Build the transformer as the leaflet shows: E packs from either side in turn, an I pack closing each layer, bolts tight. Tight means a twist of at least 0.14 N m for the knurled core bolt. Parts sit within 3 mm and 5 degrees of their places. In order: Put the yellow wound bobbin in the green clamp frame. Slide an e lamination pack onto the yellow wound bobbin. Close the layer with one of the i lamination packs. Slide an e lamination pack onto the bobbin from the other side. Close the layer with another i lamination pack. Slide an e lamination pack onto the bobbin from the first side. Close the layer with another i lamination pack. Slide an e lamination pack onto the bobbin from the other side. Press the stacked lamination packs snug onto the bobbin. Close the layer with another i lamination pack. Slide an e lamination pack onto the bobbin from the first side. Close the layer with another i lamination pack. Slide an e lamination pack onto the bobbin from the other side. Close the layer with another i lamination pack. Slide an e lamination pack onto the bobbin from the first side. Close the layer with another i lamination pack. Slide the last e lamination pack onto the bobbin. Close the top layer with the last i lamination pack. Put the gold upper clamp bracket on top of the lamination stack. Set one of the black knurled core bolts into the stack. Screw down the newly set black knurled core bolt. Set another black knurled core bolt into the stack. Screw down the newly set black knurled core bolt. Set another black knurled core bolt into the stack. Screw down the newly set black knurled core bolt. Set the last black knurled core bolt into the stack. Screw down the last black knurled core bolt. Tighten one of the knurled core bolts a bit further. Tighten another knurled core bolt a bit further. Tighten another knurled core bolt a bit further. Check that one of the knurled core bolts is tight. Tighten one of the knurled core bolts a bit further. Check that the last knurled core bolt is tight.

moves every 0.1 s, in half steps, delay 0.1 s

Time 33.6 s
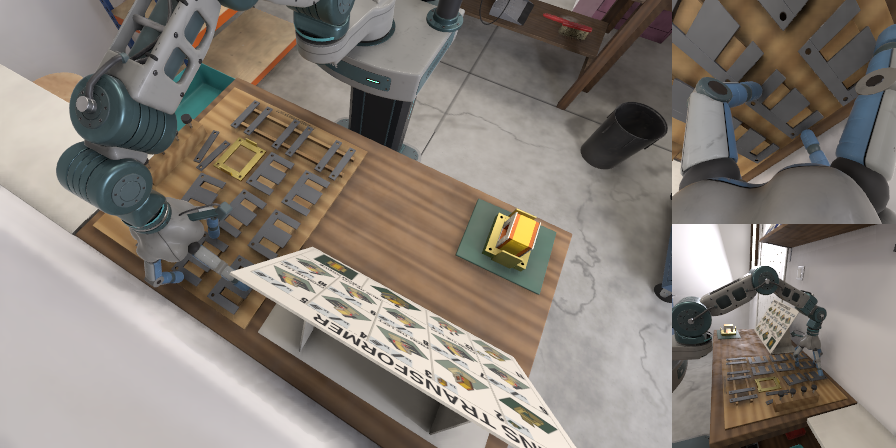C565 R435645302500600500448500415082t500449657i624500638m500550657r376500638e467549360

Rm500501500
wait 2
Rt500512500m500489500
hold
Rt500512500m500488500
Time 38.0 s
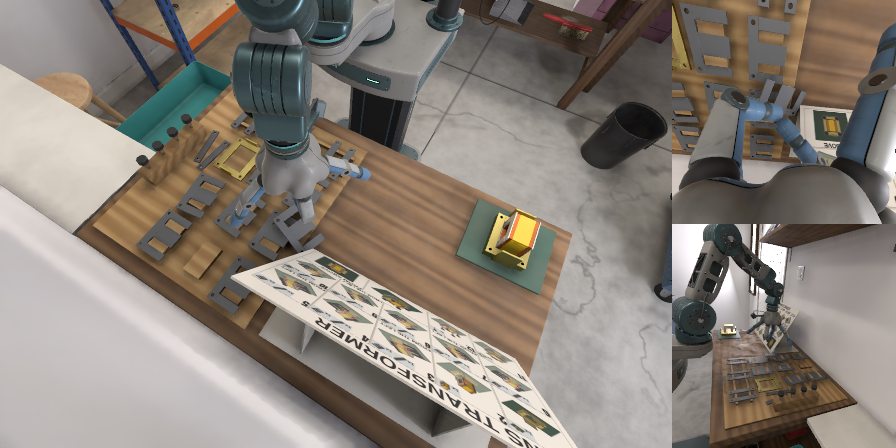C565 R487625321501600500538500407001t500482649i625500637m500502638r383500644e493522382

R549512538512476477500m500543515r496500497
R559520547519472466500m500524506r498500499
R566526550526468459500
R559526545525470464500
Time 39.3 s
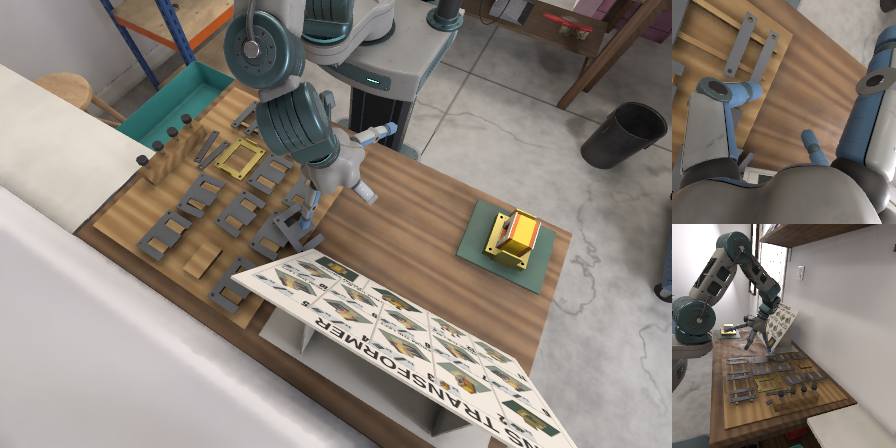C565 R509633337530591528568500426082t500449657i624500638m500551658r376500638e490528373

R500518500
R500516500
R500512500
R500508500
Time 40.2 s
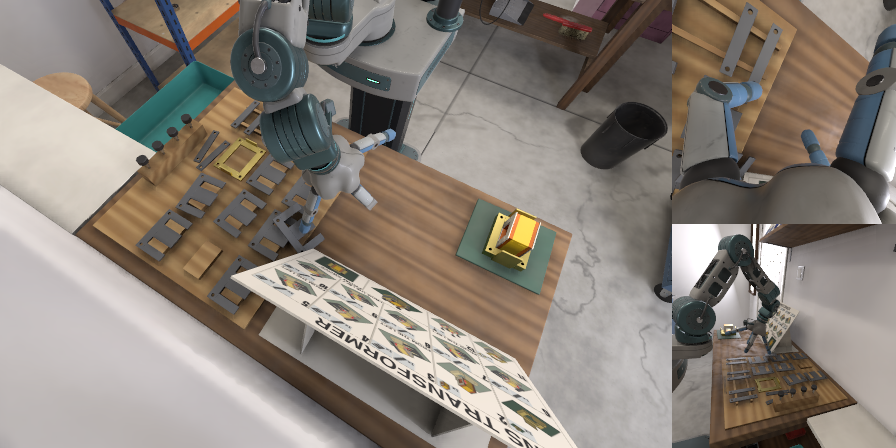C565 R509637337529592527568500427082t500449657i624500638m500551658r375500637e490529371

R505502506
R509502511
R511500514r501500501
R513500516r502500502
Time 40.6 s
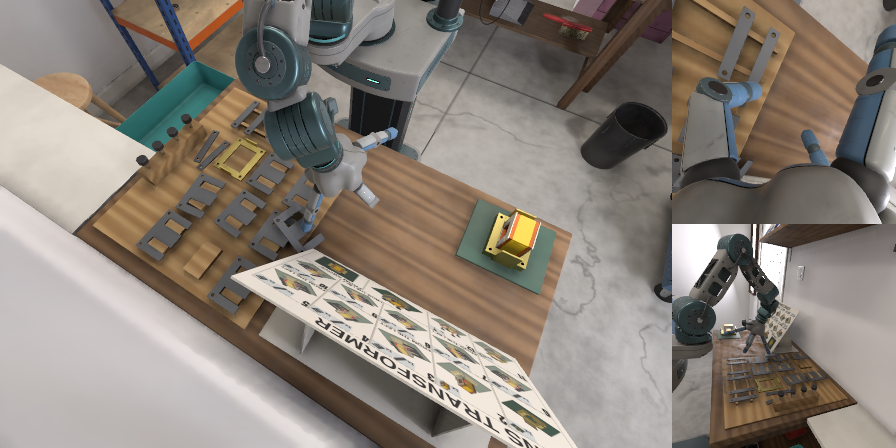C565 R510637339529592527568500427082t500449657i624500638m500551658r373500635e491528372

R514502517
R515502516r503500502
R515502516r503500503
R515502516r504500504
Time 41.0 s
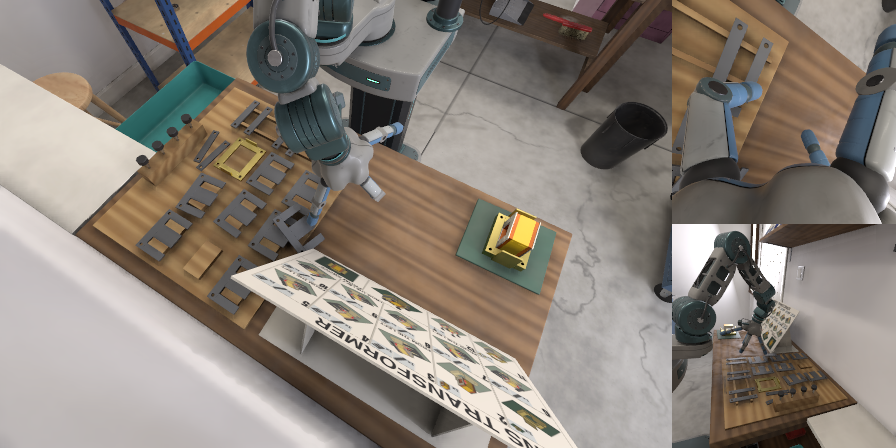C565 R513638342529592527568500426082t500449657i624500638m500551658r375500637e492527374

R515500516r504500503
R513500513r503500502
R509500508r500500499
Rr498500498
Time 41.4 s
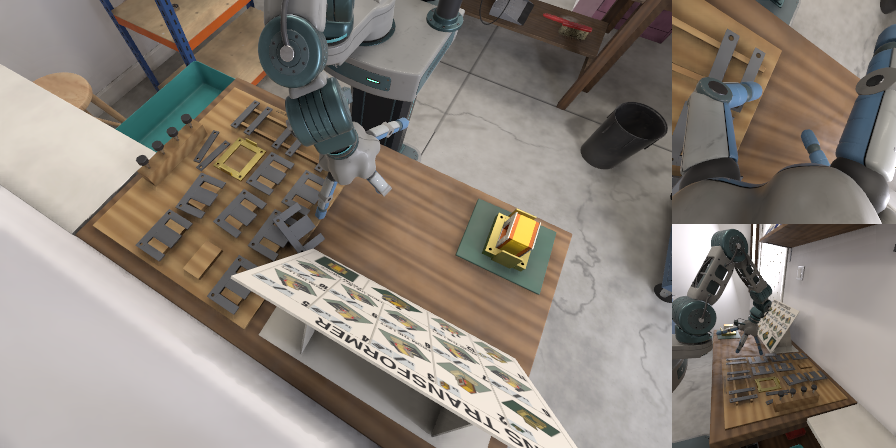C565 R516638345529592527568500426082t500449657i624500638m500551658r378500640e493526375

Rr499500500
Rr500500501
Rr499500500
hold
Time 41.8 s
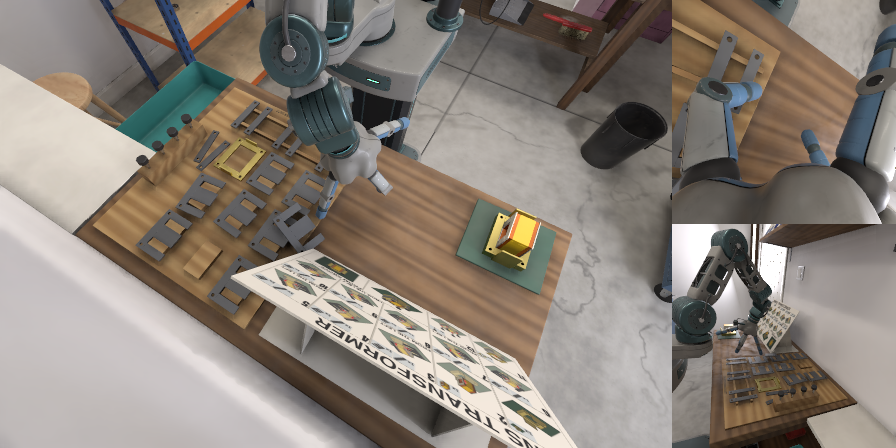C565 R517638345530591528568500426082t500449657i624500638m500551658r377500639e494526375

R500496500
R500492500
R497482500
R495476497
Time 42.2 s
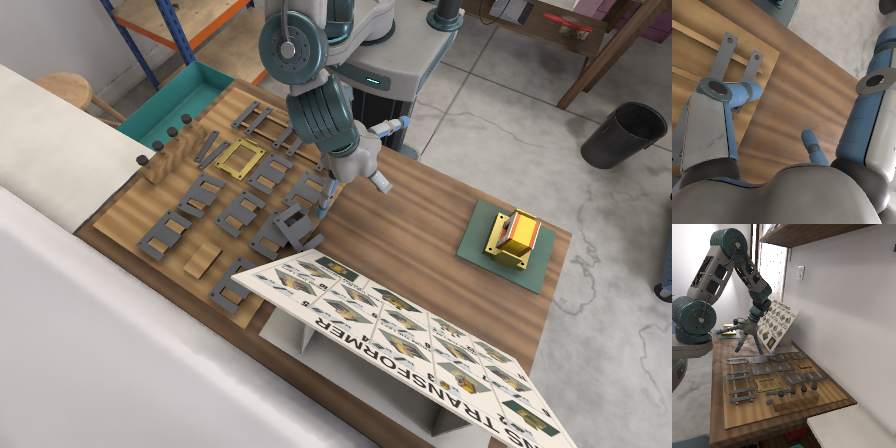C565 R517637345530591528568500426082t500449657i624500638m500551658r376500638e494526376

R486472486498498507500
R474476475495496517500
R458486457492494535500
R442498444489492550500
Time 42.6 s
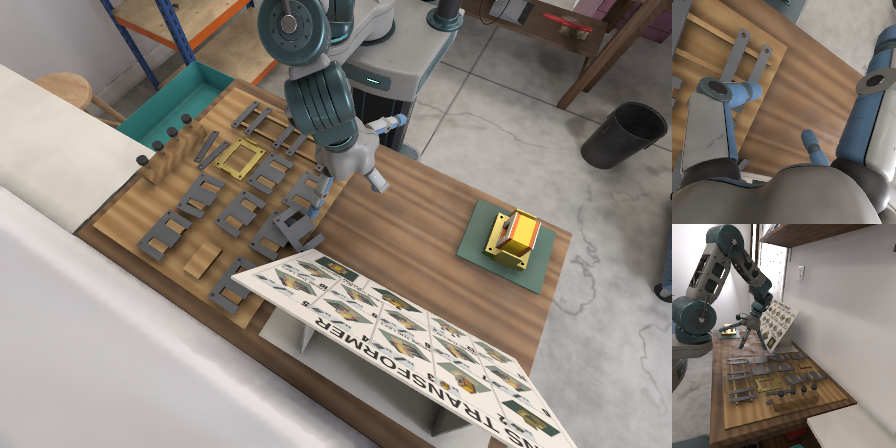C565 R512631341521594526569504428082t500449657i624500638m500551658r376500638e495524379

R437512438487494557500
R438524439487498557500
R444526450490500544500
R456526461493500529500
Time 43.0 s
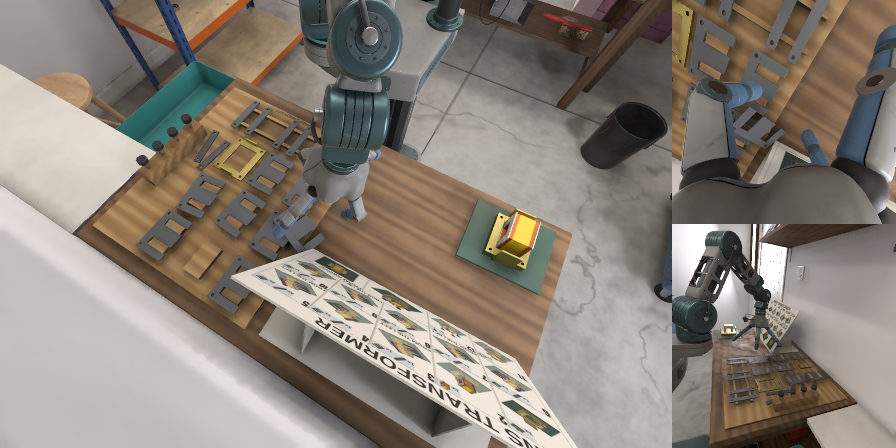C565 R498635328484597518565524428083t500449657i624500638m500551658r376500638e503526374

R469520474497500515500
R483512485499498508500
R492506493
hold
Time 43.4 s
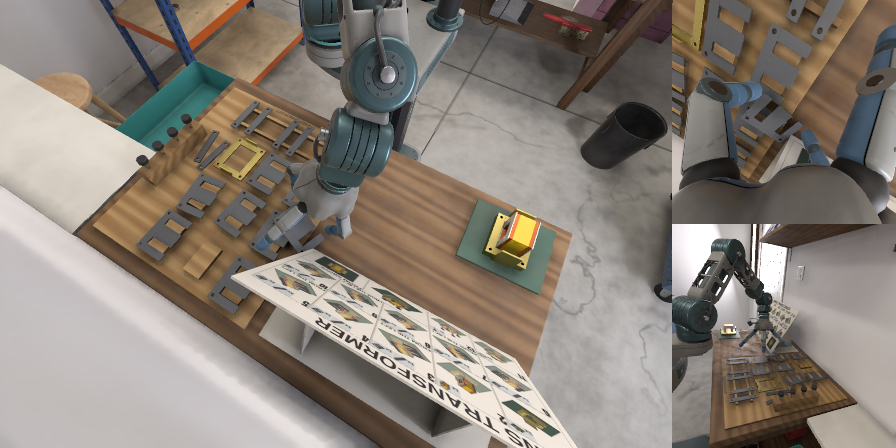C565 R492638323474595516563529428083t500449657i624500638m500551658r376500638e506530368

hold
hold
R497502497
R495504491500502503500
R490508485502502506500
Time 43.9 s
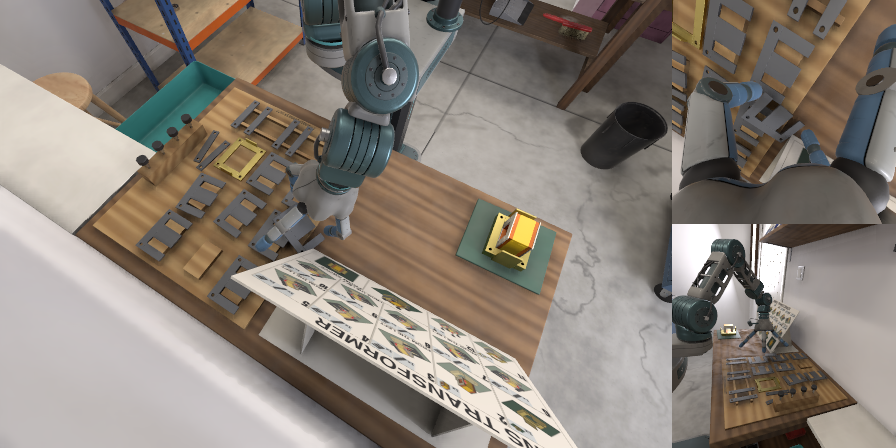C565 R491638323474595516563529428083t500449657i624500638m500551658r376500638e507531366

R489508480503500507500
R489508483504500505500
R492506491503500503500
R496502495
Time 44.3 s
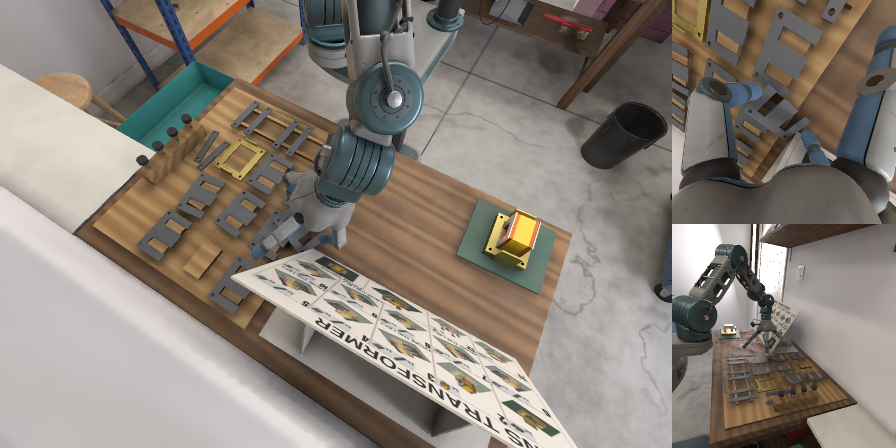C565 R489640320470594518561533428083t500449657i624500638m500551658r376500638e508534363

hold
hold
hold
R501506502
R500512503
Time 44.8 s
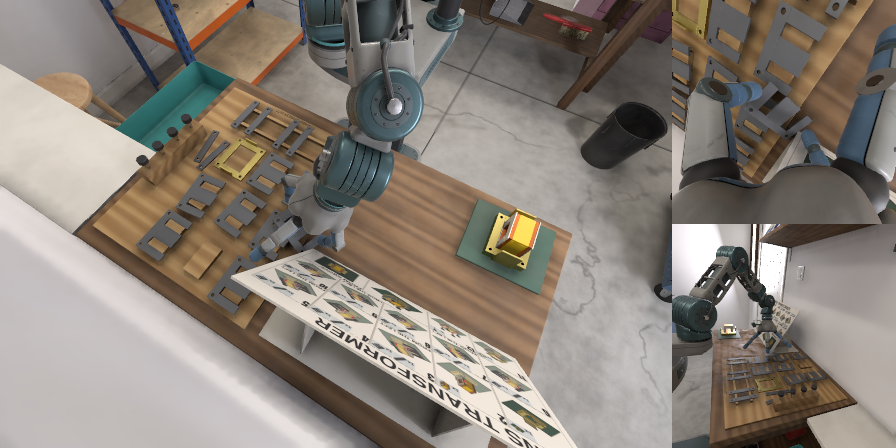C565 R488640319469593519561534428083t500449657i624500638m500551658r376500638e508535362

R498518501501500502500
R498520501
R500516500
R500510500
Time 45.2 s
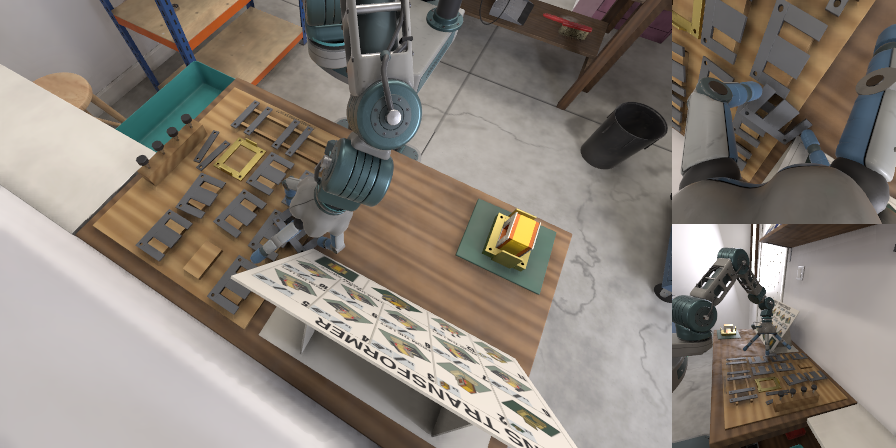C565 R488644319469593519561535429083t500449657i624500638m500551658r376500638e509536360

hold
hold
Rt500506500m500494500
Rt500512500m500488500
Rt500512500m500488500
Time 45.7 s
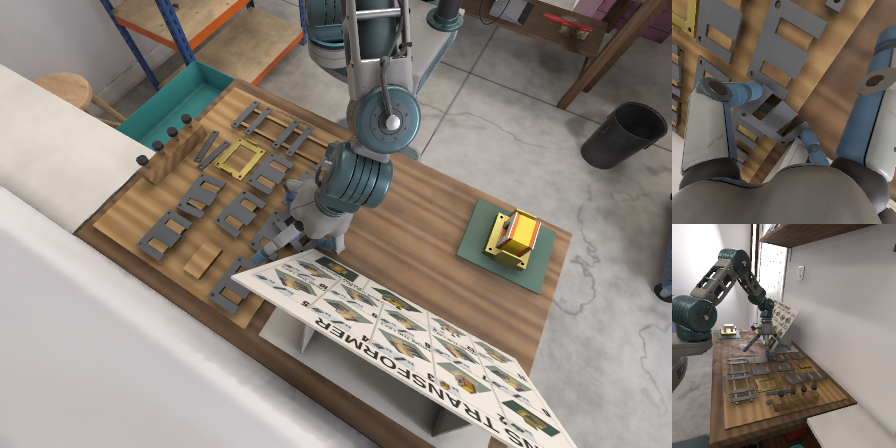C565 R488645319469593519561535429081t500450657i624500638m500550657r376500638e509537359

Rt500512500m500488500
R498504501t500512496i497500502m500482495r501500501
Rt500524490i493500506m500464485r504500504
Rt500534485m500450474r507500506
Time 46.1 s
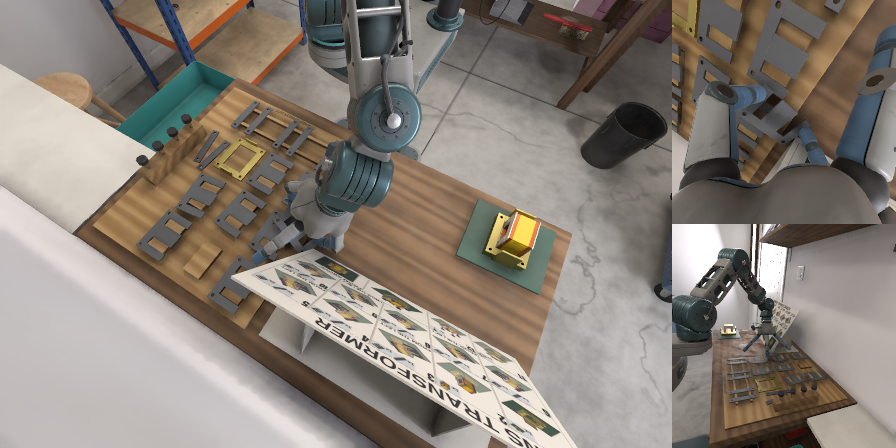C565 R489644319469593519561535429071t500455659i623500638m500546659r376500638e509536360

Ri493500505r507500506
Rt500534486i493500505m500451475r507500506
Ri493500505r507500505
R498502501i493500505r507500505
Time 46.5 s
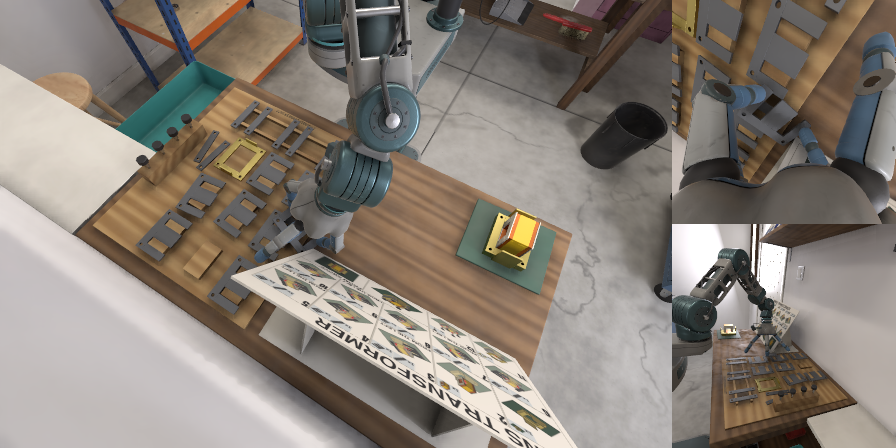C565 R489645319469593519561534429072t500455657i615500645m500546658r383500645e508536360

R498498501i493500505r506500504
R498494504i493500504r507500505
R498488507i493500504r507500504
R501486507i492500504r504500503
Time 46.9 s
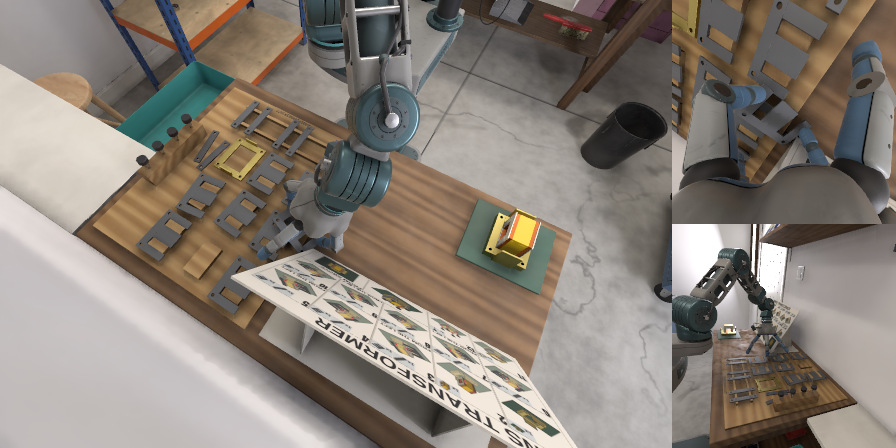C565 R488644320469593519561535429072t500455657i607500651m500546658r391500650e508536360

R501490504i493500504r501500500
R501494502r501500500
Ri497500502r498500498
hold
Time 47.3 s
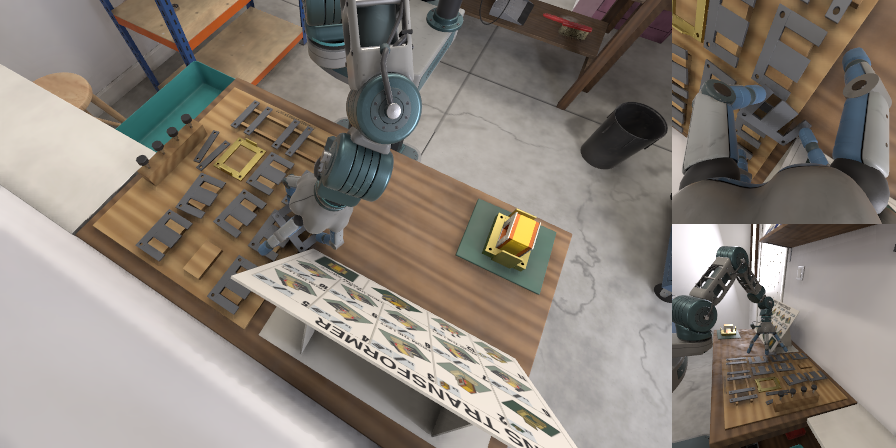C565 R488642321469593519561535429072t500455657i599500655m500546658r395500653e508535361

Rr503500501
R498498501r506500503
R501492504r507500504
R504484512r506500503
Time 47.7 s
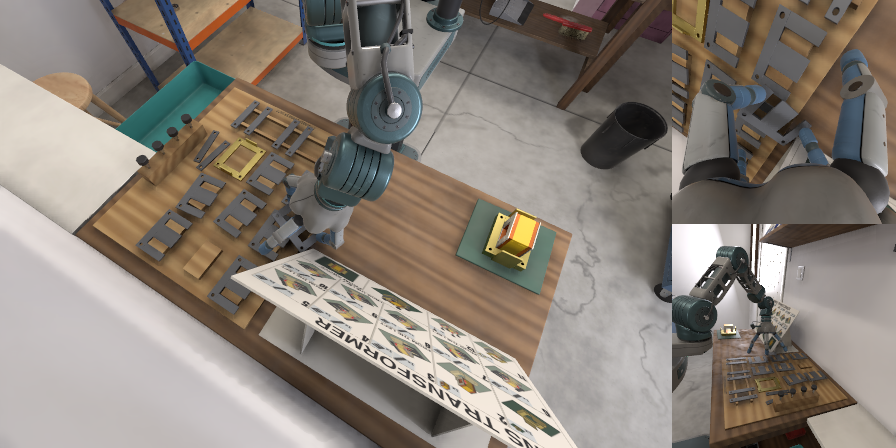C565 R488642321469593519561535429072t500455657i598500656m500546658r397500653e508535362

R513478523
R525472531500498500500
R542468533499490498500
R556468532496478495500
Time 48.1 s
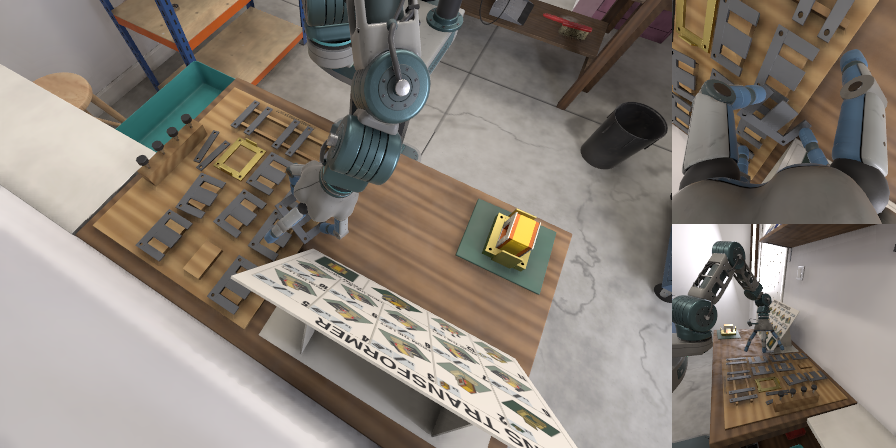C565 R491638325469593519561535429072t500455657i598500656m500546658r402500656e509531366

R580478528493462482500
R599494523492448471500
R603514517491440464500
R601530511494440461500
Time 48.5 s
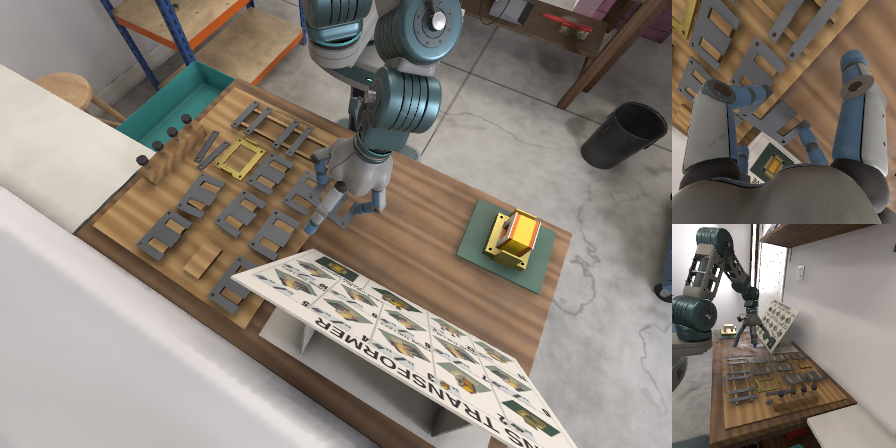C565 R508633331477597506581523447072t500455657i598500656m500546658r402500656e511523379

R585540506499448467500
R564540502501460479500
R540536501500474487500
R523530500499486493500
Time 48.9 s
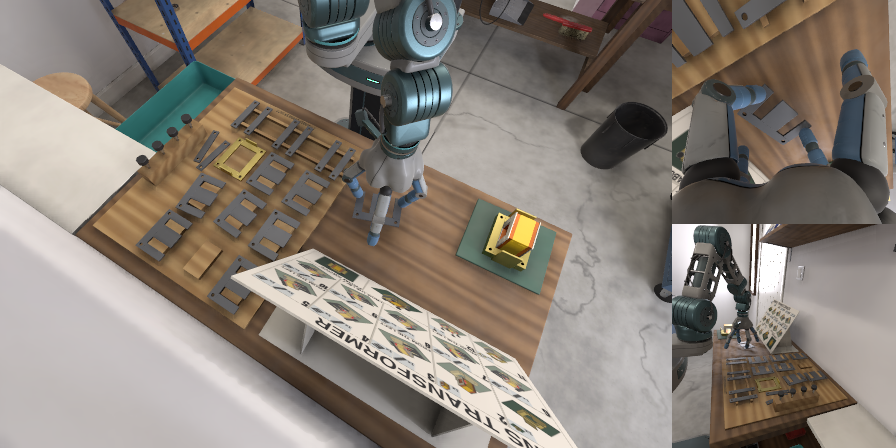C565 R527641332497600499598502482072t500455657i598500656m500546658r402500656e511524379

R507522499
R502514499500498500500
R500506500
R498502501
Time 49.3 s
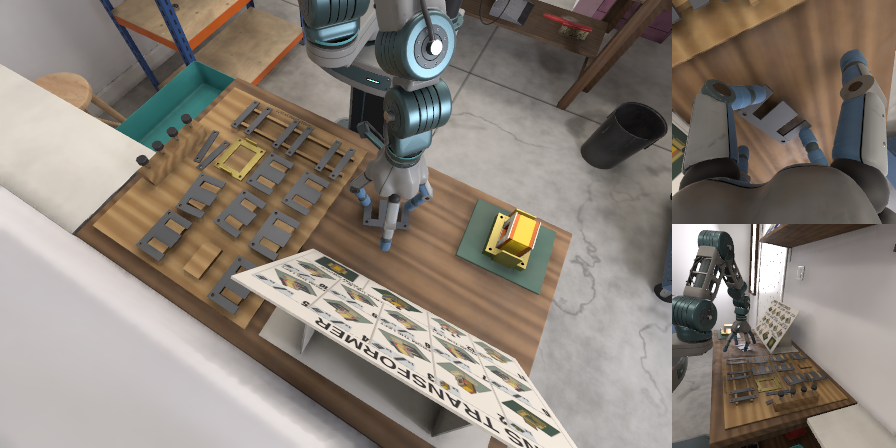C565 R530646332500600499599500488072t500455657i598500656m500546658r402500656e512526376

hold
hold
hold
R500502500494500499500
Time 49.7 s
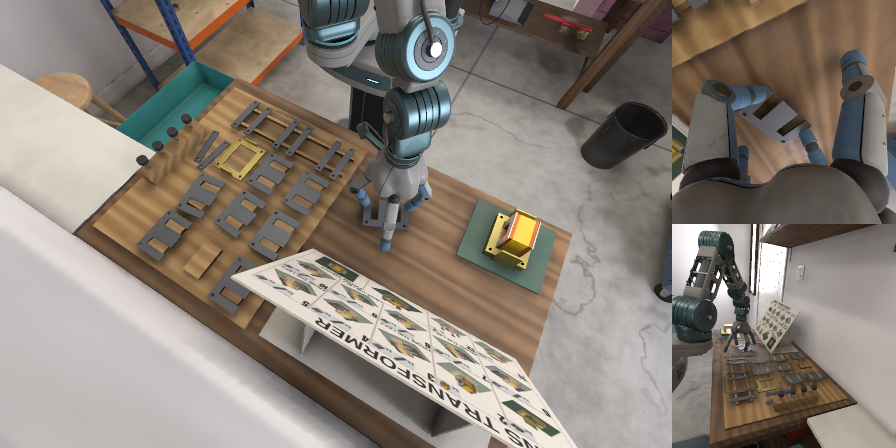C565 R530647332500600499599500488072t500455657i598500656m500546658r402500656e512526376

R498504501492500499500
R500504503
R501506502
R503504500498500501500
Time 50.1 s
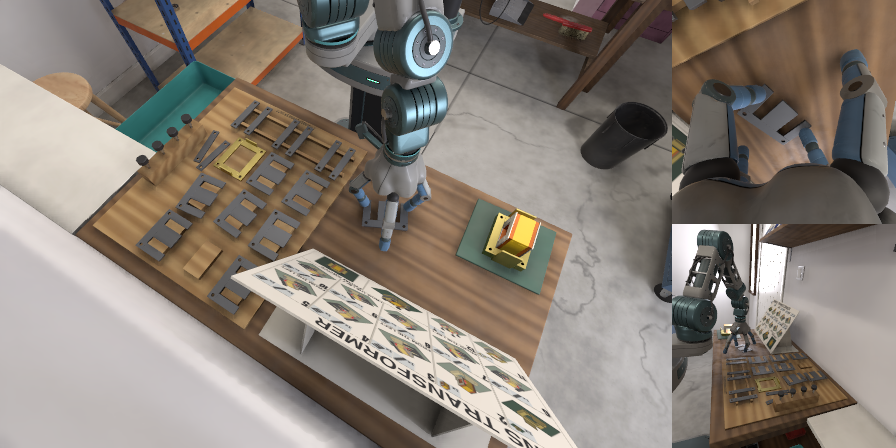C565 R530648332501600495599499488072t500455657i598500656m500546658r402500656e512526376

R500502500
hold
R500500500
hold
hold
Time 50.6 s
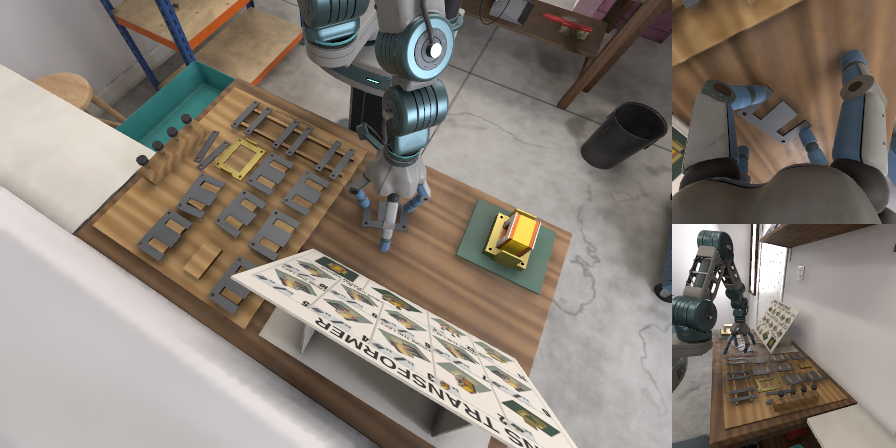C565 R530649332500600495599499488072t500455657i598500656m500546658r402500656e513526376

Rt500533487
Rt500524492i507500496m500461484r493500497
Rt500508498i515500491m500485495r485500491
Rt500495500i523500485m500503499r481500488
Rt500493500i520500485m500505499r484500489
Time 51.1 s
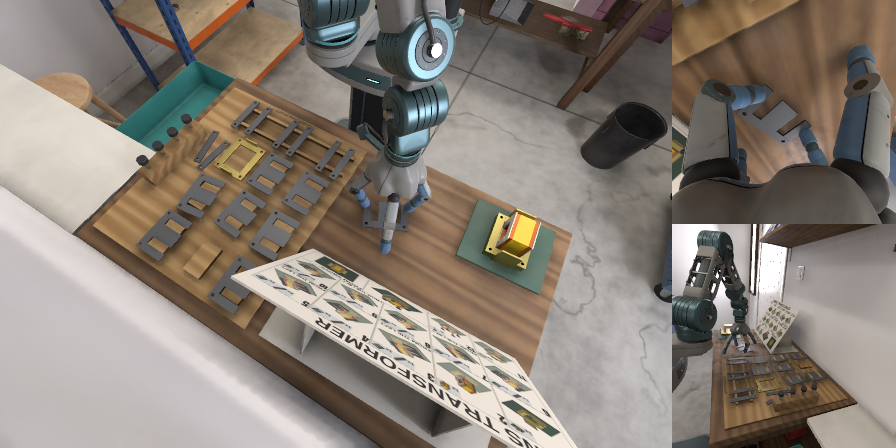C565 R530649332500600495599499488072t500455657i607500651m500546658r393500651e513526376

Rm500507500r486500489
Rm500505500
Rt500499500m500502500
Ri501500499
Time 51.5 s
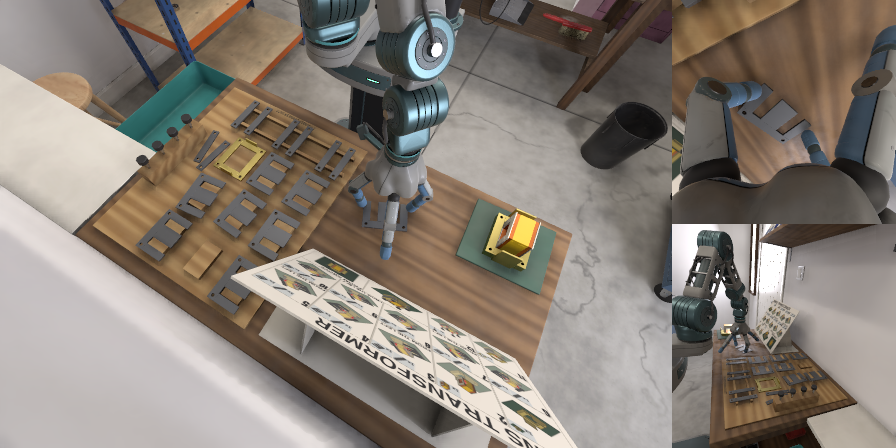C565 R530648332500600495599499488084t500448657i623500639m500551657r377500638e513526376

Rt500501500
hold
R500494500
R500488500
R498484494503500500500
R497484487
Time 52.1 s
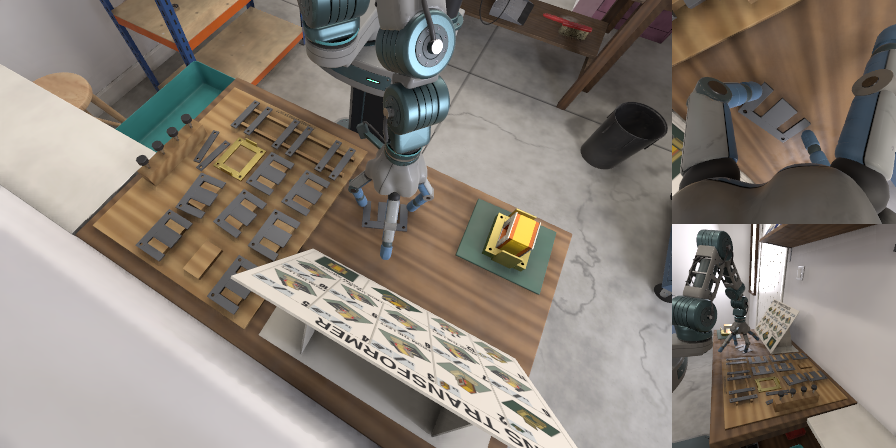C565 R530647332500600495599499488083t500449657i624500639m500551657r376500638e513525377

R498486478504500499500
R498490476506500501500
R498494478506500501500
R500496484
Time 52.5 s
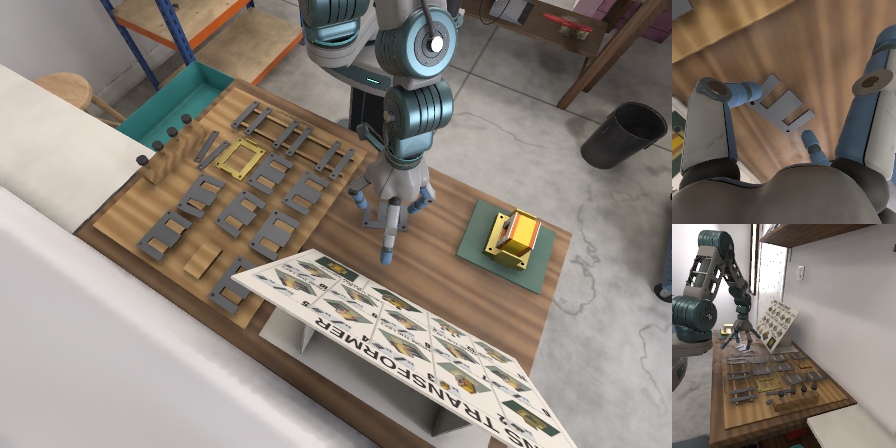C565 R529644328500600498599500488083t500449657i624500639m500551657r376500638e512526375

R499496493
R500498497500500500500
hold
hold
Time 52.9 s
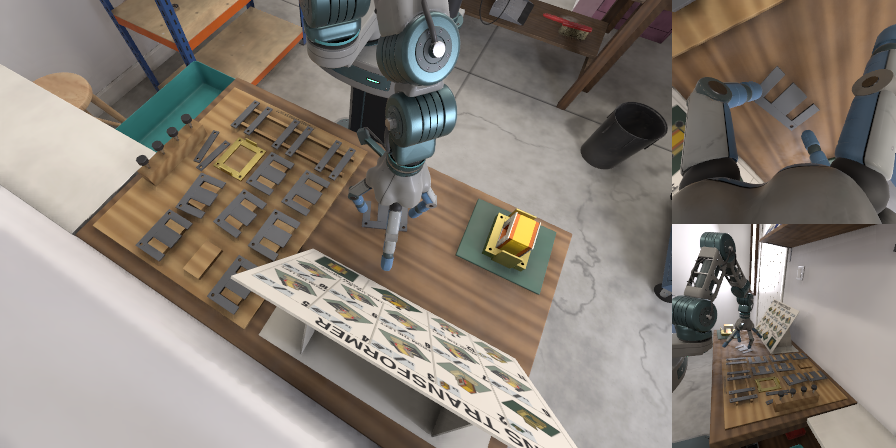C565 R529644326500600500599500488083t500449657i624500639m500551657r376500638e512527374

R497506500
R497514500
R497520497
R499524498
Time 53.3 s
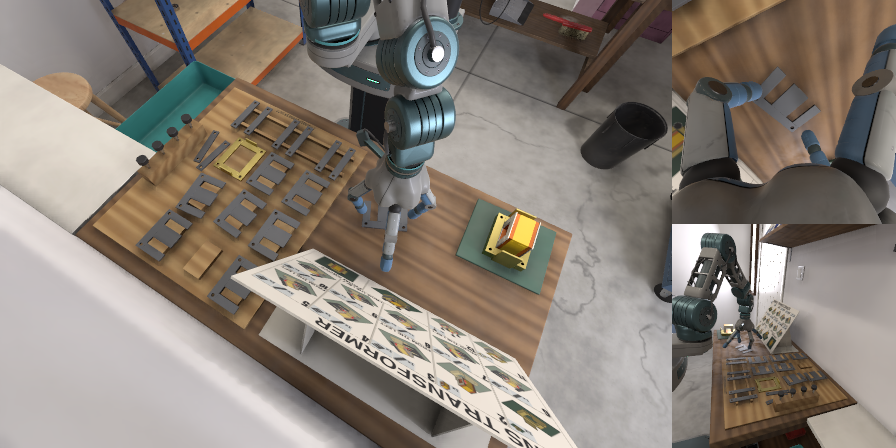C565 R529645326500600500599500489083t500449657i624500639m500551657r376500638e512527373

R500520500
R500512500
hold
hold
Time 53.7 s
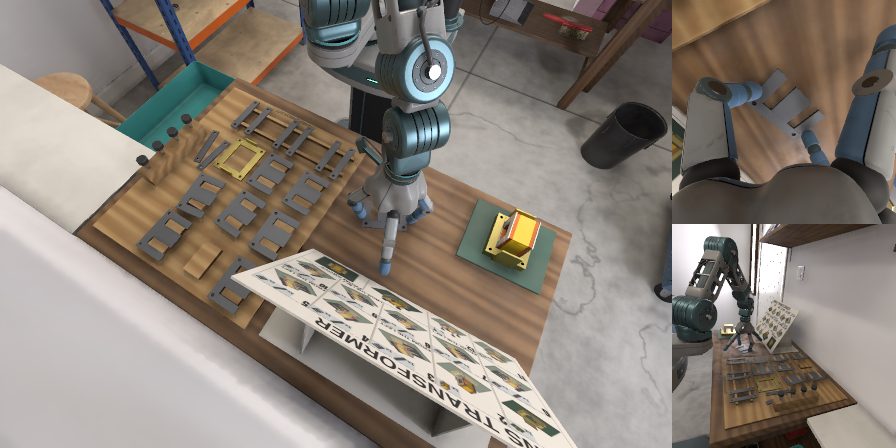C565 R529649326500600500599500488083t500449657i624500639m500551657r376500638e513529370

Rt500505500m500494500
Rt500512500m500488500
R498502501
Rt500512500m500488500
Rt500506498m500491498r501500501
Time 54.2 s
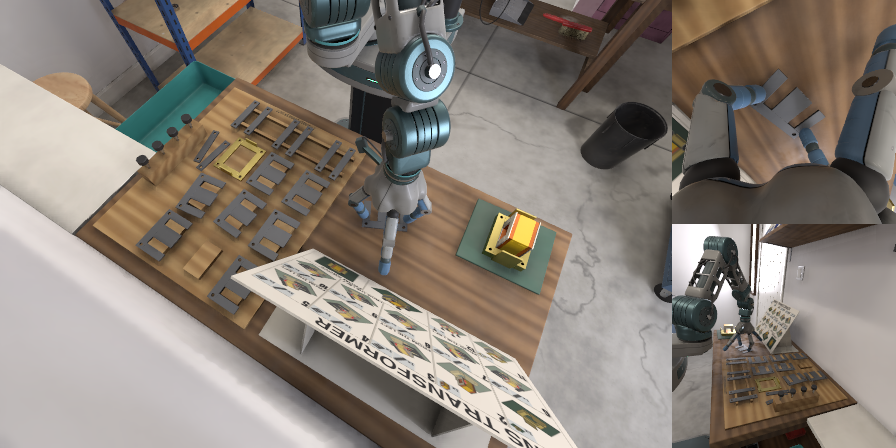C565 R529649326500600499599500488072t500455658i624500639m500546658r376500638e513529371

R501504502t500518494i497500502m500471491r504500503
R501502502t500529487i494500505m500455479r506500505
Rt500533486i493500506m500451475r507500505
R500502500i493500505r507500505
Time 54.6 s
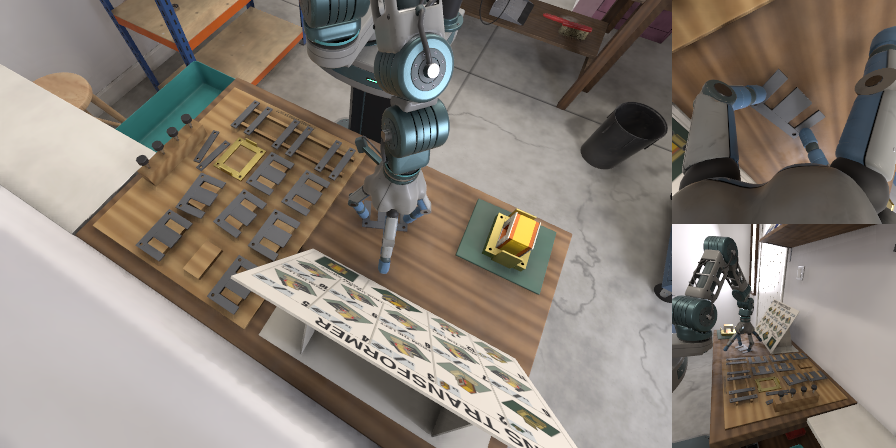C565 R529649326500600499599500488072t500456657i619500643m500546658r381500642e513529371

Ri493500505r507500505
Ri493500505r506500504
Ri493500505r506500504
Ri493500505r505500504
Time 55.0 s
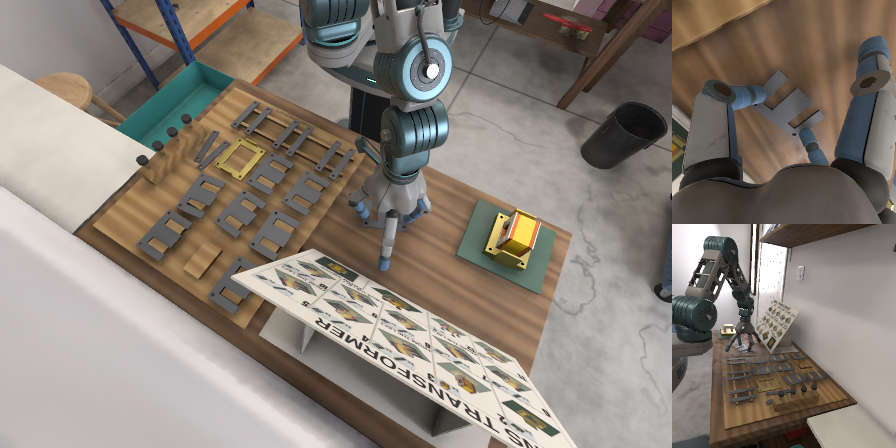C565 R529649326500600499599500488072t500456657i612500648m500546658r388500647e513529371

Ri493500504r505500503
Ri493500504r505500503
Rt500531489i508500494r506500503
Ri515500490
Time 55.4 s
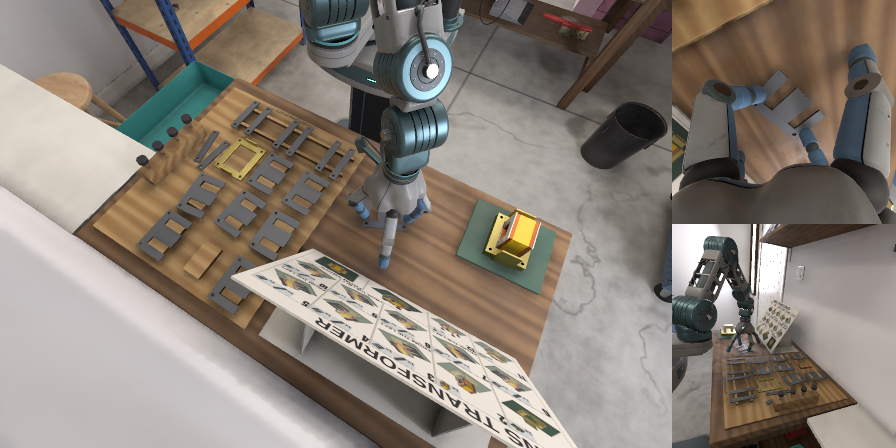C565 R529649326500600499599500488072t500456657i605500652m500546658r395500651e513529371

Ri515500489
Ri513500490
Ri509500492
Ri507500494
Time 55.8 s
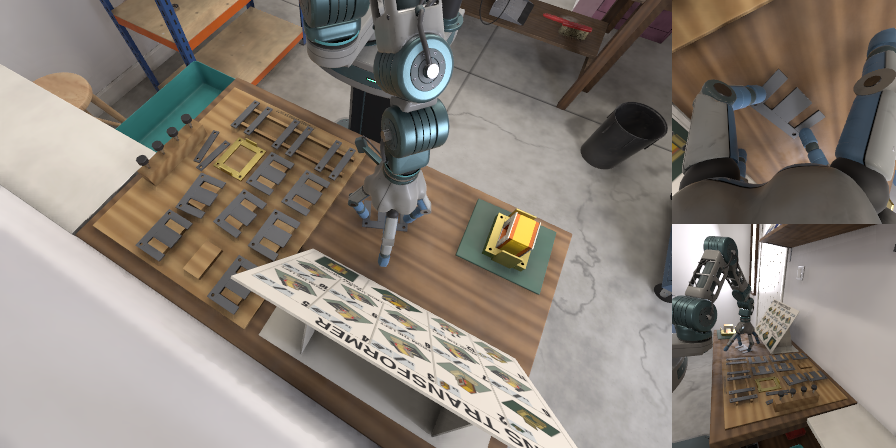C565 R529649326500600500599500488072t500455657i621500640m500546658r397500652e513529371

hold
Ri503500497
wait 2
R500496500
R502490499501498502500
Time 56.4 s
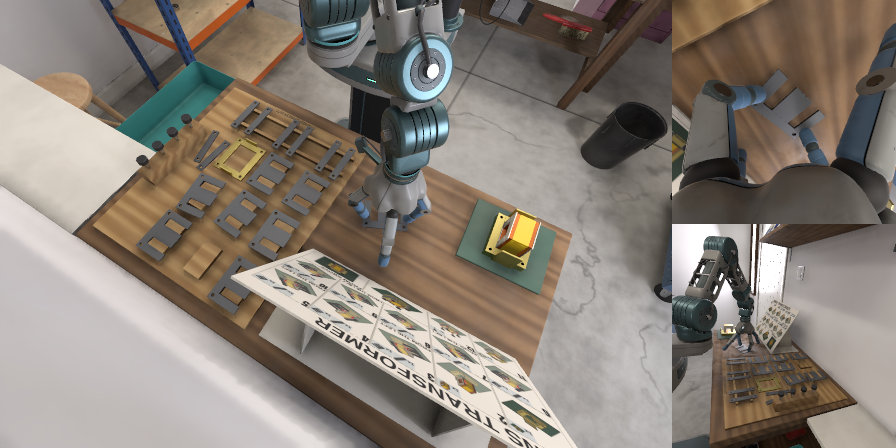C565 R529649326500600500599500488072t500455657i627500635m500546658r397500652e513529371

R510474497500496500500
R522458492500492500500
R549446484500484500500
R574442474500476500500
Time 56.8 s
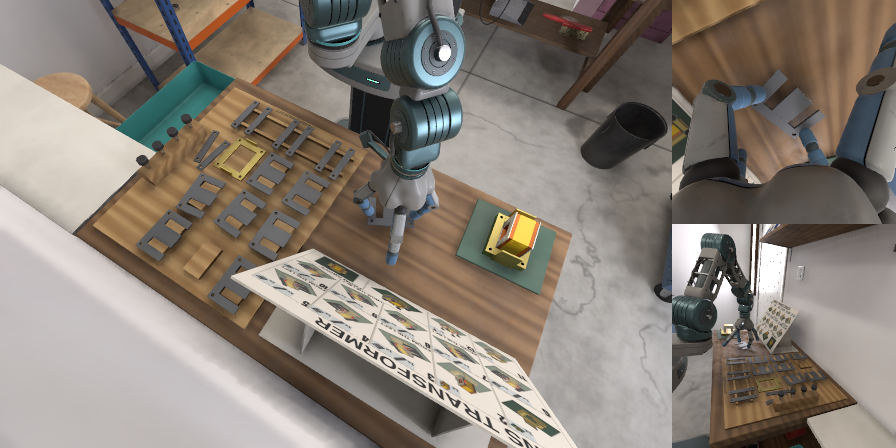C565 R532642325500600500600500493072t500455657i627500635m500546658r397500652e513527373

R592444467500470500500
R599448463500466500500
R603452463500464500500
R605458461500462500500
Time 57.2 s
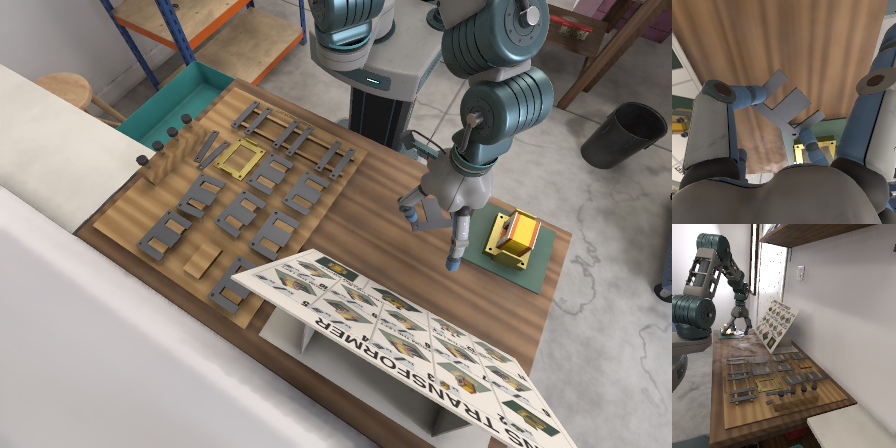C565 R552630318500600500599500516072t500455657i627500635m500546658r397500652e522527373

R608462459500462500500
R608466459500462500500
R611476459500462500500
R613486458499460498500
